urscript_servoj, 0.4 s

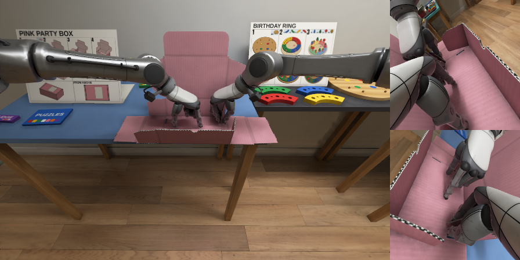R joints 93 60 -92 92 -65 44 152, 628 -101 825, 6 -8 -100, 36 93 -6, 0, tips 17 42 134, 21 55 135, 6 56 135, -11 57 131. L joints 97 52 -89 107 115 -41 -21, 608 24 818, 0 0 -100, -8 100 0, 53, tips 11 -3 135, 16 -96 138, 7 -48 69, -11 -46 62. Torso joints 499. Base. Head 0 41. Camera 138 -1 1206, 75 0 -66, 0 -100 0
servoj([1.6214, 1.0428, -1.6069, 1.6007, -1.1399, 0.7714, 2.6484]) # right
rq_move(255) # right
set_thumb([0.017, 0.042, 0.134]) # right
set_index([0.021, 0.055, 0.135]) # right
set_middle([0.006, 0.056, 0.135]) # right
set_ring([-0.011, 0.057, 0.131]) # right
servoj([1.6878, 0.9137, -1.5486, 1.8649, 1.9985, -0.7237, -0.3668]) # left
rq_move(126) # left
set_thumb([0.011, -0.003, 0.135]) # left
set_index([0.016, -0.096, 0.138]) # left
set_middle([0.007, -0.048, 0.069]) # left
set_ring([-0.011, -0.046, 0.062]) # left
set_torso([0.499])
set_base([0.000, 0.000, 0.0000])
set_head([-0.0012, 0.7205])

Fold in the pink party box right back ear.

servoj([1.6251, 1.0539, -1.6124, 1.6277, -1.1741, 0.7398, 2.6658]) # right
set_thumb([0.015, 0.069, 0.122]) # right
set_index([0.021, 0.039, 0.128]) # right
set_middle([0.006, 0.051, 0.132]) # right
set_ring([-0.011, 0.051, 0.129]) # right
servoj([1.6764, 0.9116, -1.5549, 1.8642, 1.9942, -0.7171, -0.3713]) # left
rq_move(130) # left
set_thumb([0.010, -0.003, 0.135]) # left
set_index([0.017, -0.098, 0.137]) # left
set_middle([0.007, -0.049, 0.069]) # left
set_ring([-0.011, -0.046, 0.061]) # left
set_base([0.000, 0.000, 0.0002])
